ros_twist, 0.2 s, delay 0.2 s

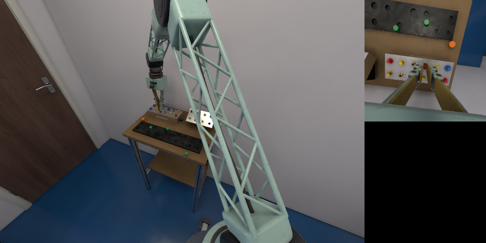R 914 33 973, 0 0 -100, 71 71 0, 12. Base. Head -21 39. Camera 60 179 1523, 72 -28 -63, -36 -93 0

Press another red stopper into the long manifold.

twist: {linear: {x: -0.001, y: 0.000, z: -0.021}, angular: {x: 0.00, y: 0.00, z: 0.00}}
gripper: {position: 0.010}
cmd_vel: {linear: {x: 0.000, y: 0.000}, angular: {z: 0.00}}
head: {pan: 0.00, tilt: 0.00}
